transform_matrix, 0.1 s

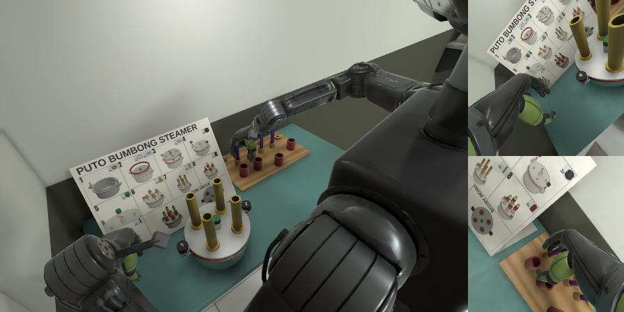R 524 -100 925, 0 0 -100, 95 30 0, 49, tips 15 15 124, 24 79 125, 6 79 126, -10 40 66, -22 39 59. L 369 369 972, 0 0 -100, -93 36 0, 41, tips 15 -19 124, 23 -75 125, 6 -75 125, -10 -40 66, -22 -39 60. Base. Camera 11 356 1470, 61 -49 -62, -66 -75 -6
right matrix: -0.297 0.955 -0.004 0.524 0.955 0.297 0.004 -0.100 0.005 -0.002 -1.000 0.925; gripper: 0.049; thumb: 0.015 0.015 0.124; index: 0.024 0.079 0.125; middle: 0.006 0.079 0.126; ring: -0.010 0.040 0.066; little: -0.022 0.039 0.059
left matrix: -0.355 -0.935 0.001 0.369 -0.935 0.355 0.002 0.369 -0.002 -0.001 -1.000 0.972; gripper: 0.041; thumb: 0.015 -0.019 0.124; index: 0.023 -0.075 0.125; middle: 0.006 -0.075 0.125; ring: -0.010 -0.040 0.066; little: -0.022 -0.039 0.060
base: 0.000 0.000 0.000

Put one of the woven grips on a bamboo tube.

right matrix: -0.296 0.955 0.000 0.526 0.955 0.296 0.005 -0.101 0.005 0.001 -1.000 0.910; gripper: 0.050; thumb: 0.015 0.014 0.124; index: 0.023 0.079 0.125; ring: -0.010 0.040 0.065
left matrix: -0.355 -0.935 0.002 0.369 -0.935 0.355 0.003 0.369 -0.003 -0.001 -1.000 0.972; index: 0.023 -0.074 0.125; little: -0.021 -0.039 0.060
